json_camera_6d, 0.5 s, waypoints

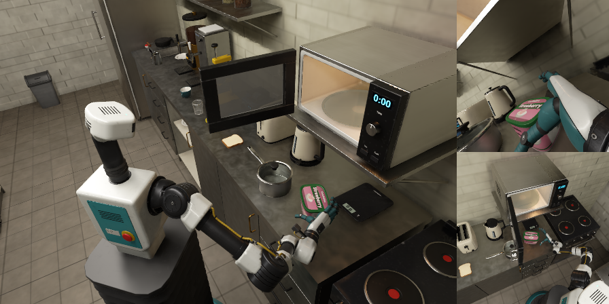R 363 229 1333, -3 -47 88, 86 -46 -21, 96, tips 16 -37 106, 21 130 107, 4 131 108, -13 131 104, -30 123 86. Camera 1145, -10 -79 -61
{"arm": {"position": [0.363, 0.229, 1.333], "rotation": [-0.504, -0.753, -0.423, 0.863, -0.459, -0.212], "gripper": 0.096, "thumb": [0.016, -0.037, 0.106], "index": [0.021, 0.130, 0.107], "middle": [0.004, 0.131, 0.108], "ring": [-0.013, 0.131, 0.104], "little": [-0.030, 0.123, 0.086]}}

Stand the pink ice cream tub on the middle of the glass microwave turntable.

{"arm": {"position": [0.380, 0.256, 1.348], "rotation": [-0.233, -0.837, -0.495, 0.968, -0.149, -0.204], "gripper": 0.096, "thumb": [0.015, -0.037, 0.106], "index": [0.021, 0.130, 0.107], "middle": [0.004, 0.130, 0.108], "ring": [-0.013, 0.131, 0.104], "little": [-0.031, 0.125, 0.083]}}
